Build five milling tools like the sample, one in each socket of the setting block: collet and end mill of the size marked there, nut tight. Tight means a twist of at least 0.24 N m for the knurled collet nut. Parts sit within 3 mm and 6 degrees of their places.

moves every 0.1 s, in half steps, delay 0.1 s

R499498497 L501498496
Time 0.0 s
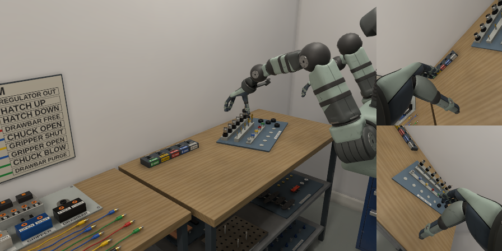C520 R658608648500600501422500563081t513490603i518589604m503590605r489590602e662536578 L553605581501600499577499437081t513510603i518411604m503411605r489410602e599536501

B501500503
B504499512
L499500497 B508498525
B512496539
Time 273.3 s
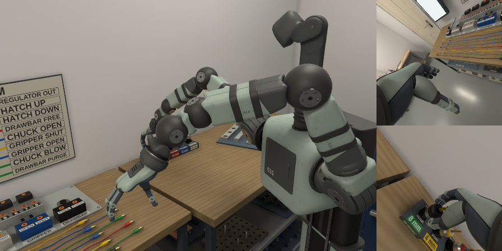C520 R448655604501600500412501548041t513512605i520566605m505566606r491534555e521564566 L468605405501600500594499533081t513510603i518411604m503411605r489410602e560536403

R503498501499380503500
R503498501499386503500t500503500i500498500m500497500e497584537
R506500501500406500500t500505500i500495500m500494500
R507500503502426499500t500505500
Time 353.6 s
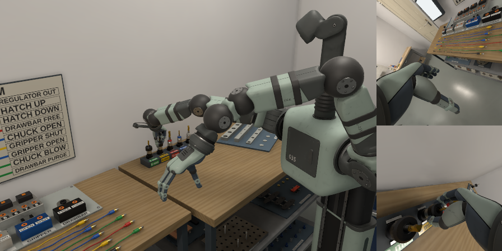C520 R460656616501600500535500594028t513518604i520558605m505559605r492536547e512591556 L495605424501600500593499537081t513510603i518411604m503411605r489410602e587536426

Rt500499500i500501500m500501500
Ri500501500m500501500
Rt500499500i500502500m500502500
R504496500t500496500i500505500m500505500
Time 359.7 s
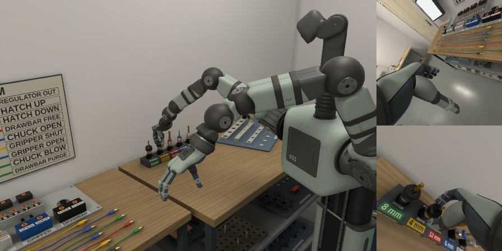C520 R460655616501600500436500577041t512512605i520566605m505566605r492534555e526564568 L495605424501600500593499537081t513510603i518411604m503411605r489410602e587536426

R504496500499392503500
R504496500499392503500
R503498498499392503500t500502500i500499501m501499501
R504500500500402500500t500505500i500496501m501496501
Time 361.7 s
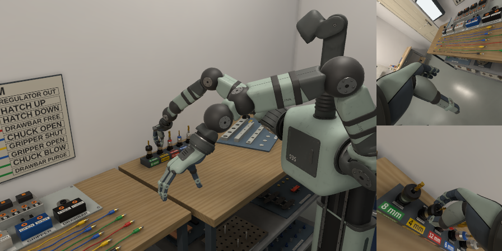C520 R460656616500600500450500587028t513519604i520559605m505560605r492535548e523566563 L495605424501600500593499537081t513510603i518411604m503411605r489410602e587536426

R504496500502606499500t501504499i500498499m500498499r500501501
R504498500502592499500i500498500r500500502
R506498499502572499500t501504499i500499500
R507496496500544500500t500502500m500499500r500500499
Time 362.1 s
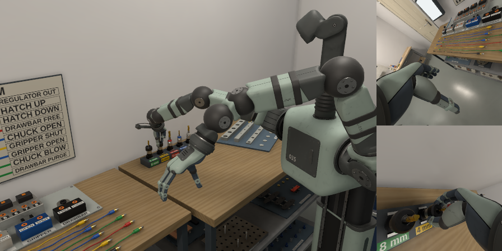C520 R460656616501600500521500598029t512518604i520558605m506559605r492535548e514584556 L495605424501600500593499537081t513510603i518411604m503411605r489410602e587536426

R507496496500522500500t500500501i500501500m500501500
Rt500499500
Ri500501500m500501500
Rt500499500i500502500m500502500
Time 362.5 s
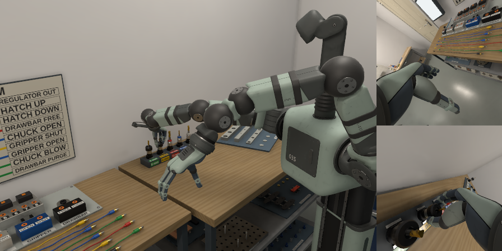C520 R460656616501600500542499591031t512516605i520559605m506560605r492535548e512595556 L495605424501600500593499537081t513510603i518411604m503411605r489410602e587536426

R503498498t500497500i499504500m500503500
Rt500496500i500505500m500505500r500499502
Ri500504500r500499504
Ri500503500r500499505
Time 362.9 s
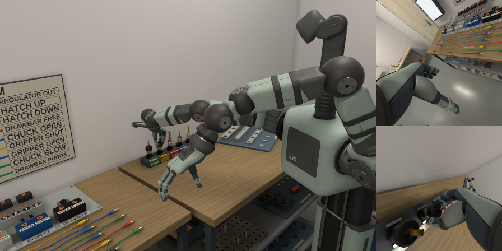C520 R460656616501600500541499591037t512514605i520563605m506564605r492535548e512595556 L495605424501600500593499538081t513510603i518411604m503411605r489410602e587536426

R504498500500486500500r500499505
R503500501500462500500i500501500
R502498499500436500500r500500502
R503498498498416501500
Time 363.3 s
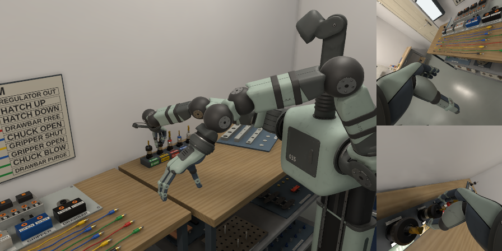C520 R460656616501600500530499595041t512512605i520566605m506566605r492534554e513589556 L495605424501600500593499537081t513510603i518411604m503411605r489410602e587536426

R504496495499404503500r500500501e544398533
R505498497499396503500
R503498498499394503500
R503500498498392501500
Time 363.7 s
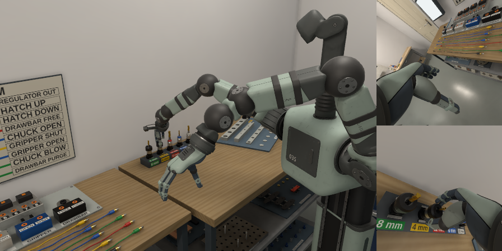C520 R460656616501600501465500594041t512512605i520566605m506566605r492534555e521568562 L495605424501600500593499537081t513510603i518411604m503411605r489410602e587536426

R503498498498392501500
R504498500499394503500
R504498500499392503500
R504498500499390503500
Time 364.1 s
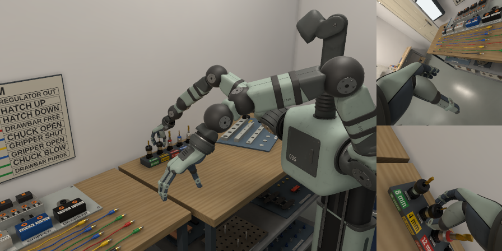C520 R460656616500600500410500543041t512512605i520566605m506566605r492534555e531564575 L495605424501600500593499537081t513510603i518411604m503411605r489410602e587536426

R504498500498396501500t500503500i500497500m500497500
R506500499500406500500t500505500i500495500m500495500
R507500501500424500500t500505500i500495500
R507498501501446502500t500505500i500495500m500495500
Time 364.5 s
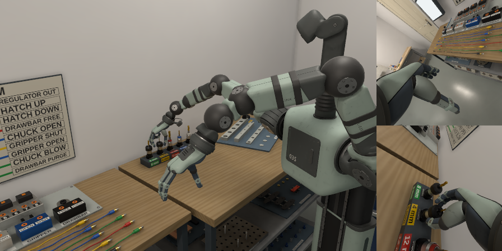C520 R460656615500600500404500470037t512514605i520564605m506564605r492534555e534579588 L495605424501600500593499537081t513510603i518411604m503411605r489410602e587536426

R508494502501472502500t500505499i500499500m500499500
R506494499500500500500t501514497i499495499m499495498r500500498
R503496496500528500500t502523493i499491497m499490496
R502496495500552500500t502525492i499488497m499487495r500500497
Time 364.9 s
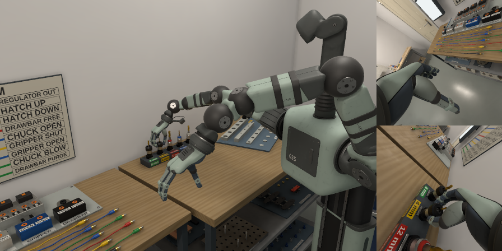C520 R461656616499600500414500449029t513519604i520560605m505561605r492534555e536589593 L495605424501600500593499537081t513510603i518411604m503411605r489410602e587536426

R503496496500570500500t503526492i499487497m500486496
R502496499500588500500t503524492i499488497r500500498
R501496502502598499500t503522494i499491498m500489497r500500498
R503496501502602499500t503517495i499494498m500492497r500500498
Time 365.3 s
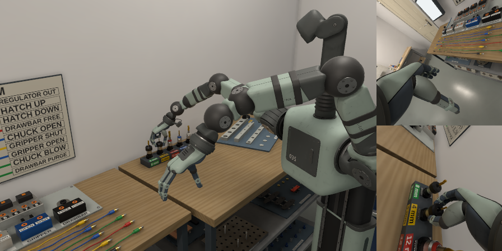C520 R460656616499600500400499494026t512520604i520557605m505559605r492534552e532572583 L495605424501600500593499537081t513510603i518411604m503411605r489410602e587536426

R503496501502604499500t502511497i499496499m500494498r500500498
R503496501502604499500t502507499i499498500m500496499r500500498
R503496501501604497500t501505499i499498500m500497499r500501498
R503496501501602497500t501505499i499498500
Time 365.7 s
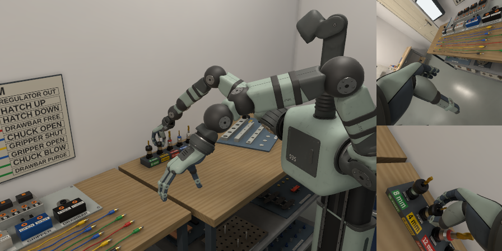C520 R460656616500600500421500562028t512519604i520558605m505560605r492534549e527564569 L495605424501600500593499538081t513510603i518411604m503411605r489410602e587536426

R503496501502596499500t502511498i499495499m500494498r499501500
R502496499503582501500t503521494i498490497m500489496
R501498497502560499500t505529490i498486496m499487495r500501500
R503498498502538499500t507529490m499487495r500501499
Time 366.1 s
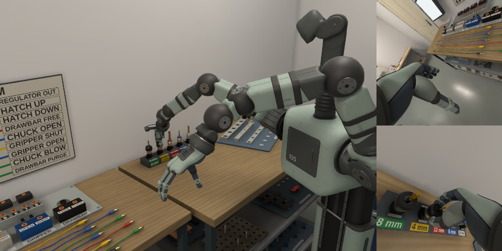C520 R460656616500600500477500597027t510519604i520558605m506559605r491535548e519570560 L495605424501600500593499537081t513510603i518411604m503411605r489410602e587536426

R503496498500528500500t509530490i498486496m499486495
R504496500500538500500
R503496501500554500500t510529489i498485496m499485495
R503496501502560499500
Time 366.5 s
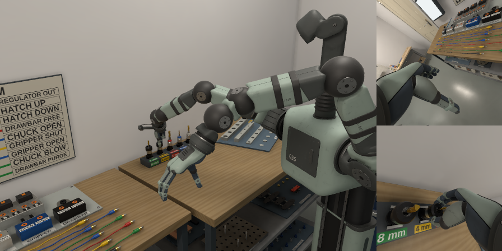C520 R460656616501600500504500600026t508520604i520558605m505559605r491536548e516578557 L495605424501600500593499537081t513510603i518411604m503411605r489410602e587536426

R504498500500554500500
R504498500500536500500t513530489i497486495r500501499
R506498499500518500500
R508496498500508500500
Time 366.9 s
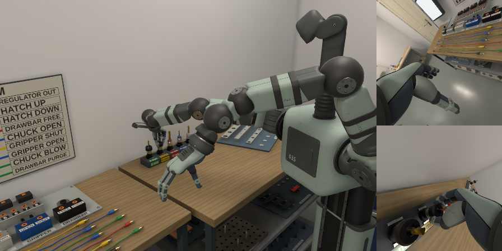C520 R460656616501600500539500592025t508520604i521556605m504559605r491536547e512594556 L495605424501600500593499537081t513510603i518411604m503411605r489410602e587536426

hold
hold
Rt511526491i497489497m500487495
Rt505511498i499495499m500494498
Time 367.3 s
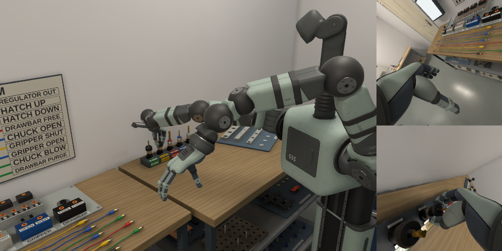C520 R460656616501600500541500591025t509520604i521556605m504559605r491537547e512595556 L495605424501600500593499537081t513510603i518411604m503411605r489410602e587536426

Rt500499500i500501500m500500501
Rm500501500
R506498499
Rt501500500i499500500
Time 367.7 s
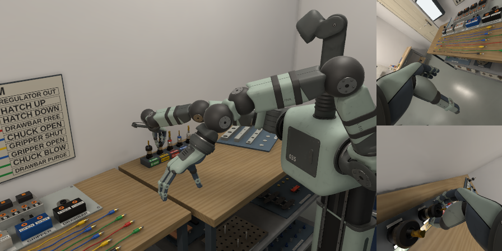C520 R460656616501600500542500591029t508518604i521558605m504560606r491537547e512595556 L495605424501600500593499537081t513510603i518411604m503411605r489410602e587536426

Rt501499500i500502500m500502500
Rt502494500i500506500m500506500r500499502
Rt504492500i499509500m500507500r500499504
Rt503495500i499506500m501504500r500499504
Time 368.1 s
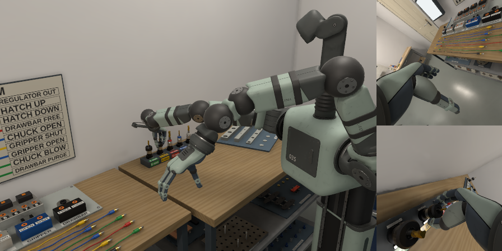C520 R460656616501600500542500591036t509514604i521562605m504564606r491536548e512596556 L495605424501600500593499537081t513510603i518411604m503411605r489410602e587536426

Rt502499500r500499505
Rt501501500r500499504
Rr500499504
Rt501501500
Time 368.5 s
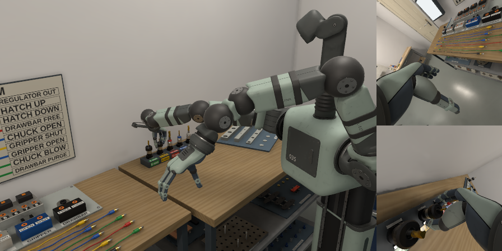C520 R460656616501600500542500591043t512512604i520567605m505567606r491534554e512596556 L495605424501600500593499537081t513510603i518411604m503411605r489410602e587536426

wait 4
R504498495
hold
hold
hold
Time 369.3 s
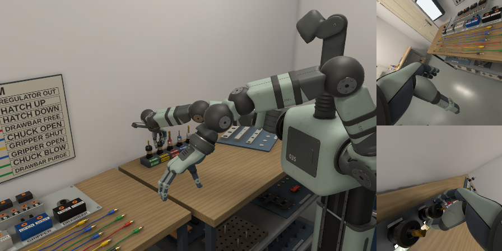C520 R460656616501600500542500591042t513512604i520567605m505567606r491534555e512596556 L495605424501600500593499537081t513510603i518411604m503411605r489410602e587536426

R505496497500484500500
R505496497500466500500
R504496495500448500500
R505496497501440502500
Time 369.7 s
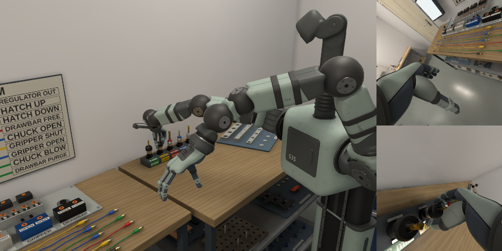C520 R460656616501600500527500596042t513512604i520567605m505567606r491534555e513589555 L495605424501600500593499537081t513510603i518411604m503411605r489410602e587536426

R504496495499444503500
R505498497500454500500t500502500i500498500m500498500
R503498498500474500500t500505500i500495500m500495500
R502498499i500495500m500495500
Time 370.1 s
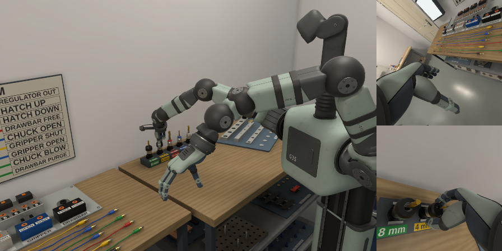C520 R460656615501600501490499600040t513513604i520566605m505566606r491534555e517574559 L495605424501600500593499538081t513510603i518411604m503411605r489410602e587536426

Rt500504500i500495500m500494500
Rt500504500i500495500m500497500
Rt500504500i500501500m500500499
Rt500504500i500501500
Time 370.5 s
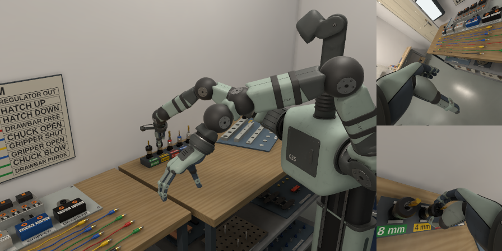C520 R460656616501600501489500599031t513518604i520561606m505561606r491534555e518573559 L495605424501600500593499537081t513510603i518411604m503411605r489410602e587536426

Rt500504499i499496499m500496499
Rt501514496i499488497m500489497r500500498
Rt502519494i499486497m500487496
R503498498500504500500i499488498m500489497r500500498
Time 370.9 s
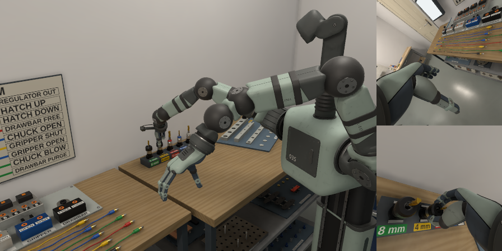C520 R460656615501600500489500599027t513520604i520560605m505560605r491534554e518573559 L495605424501600500593499537081t513510603i518411604m503411605r489410602e587536426

R503498498500520500500r500500498
R503496498500536500500r500500498
R502496499500546500500i498489497r500500498
R504498500502548499500t505522493i498488496m499487495r500500498
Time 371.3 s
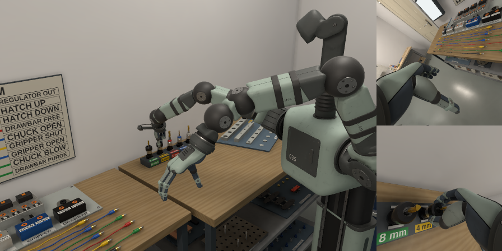C520 R460656615501600500506500600027t511520604i521559605m506560605r491534552e516577558 L495605424501600500593499537081t513510603i518411604m503411605r489410602e587536426

R506498499502548499500t506524492i498487497m499485495r500500498
R509496500500544500500t507527490i498487496m498484494r500501498e486582496
R508496498500532500500t508527490i497488497r500501498e496558500
R510498497500518500500t510527490r500501498e499536503
